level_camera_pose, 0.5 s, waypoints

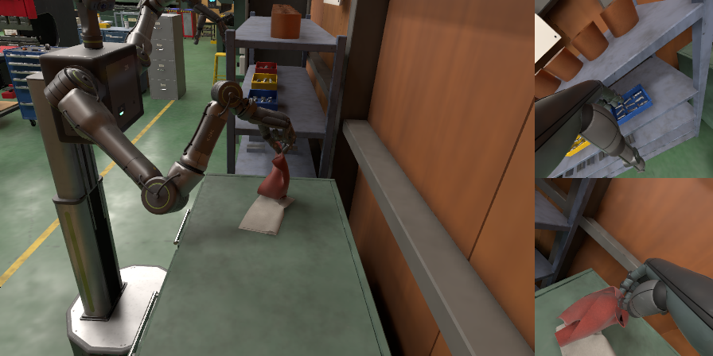R 56 430 1005, 25 97 6, 93 -26 26, 0, tips 17 55 147, 28 74 148, 7 71 148, -12 51 67, -26 49 61. L -247 210 1700, 0 100 0, -100 0 2, 114, tips 18 13 147, 25 -124 148, 5 -125 149, -15 -125 145, -33 -123 122. Camera 1707, 2 47 88, 100 -5 0
R514607501525597506593474526000t500500500i500500500m500500500r500500500l500500500 L438552675500600500400500502114t500500500i500500500m500500500r500500500l500500500

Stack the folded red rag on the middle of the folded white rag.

R511610496524597509589475537000t503519492i499492498m499490496l501499501
